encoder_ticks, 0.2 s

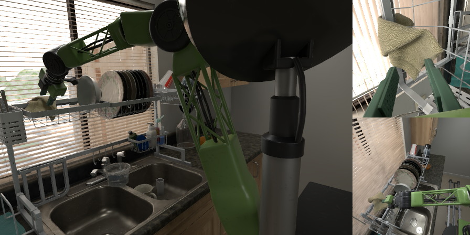R joints -18 13 89 -24 29 113, 879 211 1415, 78 4 -62, -61 -17 -78, 43. Torso joints 577. Base. Camera -163 532 1507, 67 -72 -20, -74 -68 -3
1847,2197,3063,1775,2380,3328,43,577,0,0,2048

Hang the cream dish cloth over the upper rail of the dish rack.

1847,2185,3015,1870,2470,3126,48,577,0,0,2048
